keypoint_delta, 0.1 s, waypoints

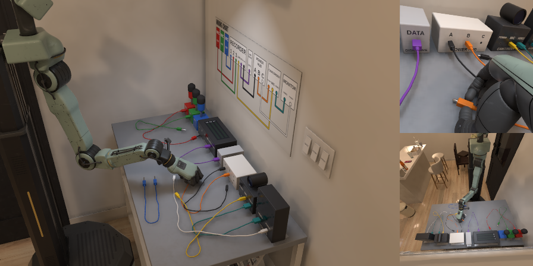R -52 1096 1377, 16 94 31, 93 -3 -37, 3, tips 22 39 128, 24 71 131, 8 52 89, -14 48 80. Base. Camera 1894, -1 52 85, 100 1 0

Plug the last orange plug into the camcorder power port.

R500499500503500499495501502t500500500i501495500m500500500r500500500 B501500500
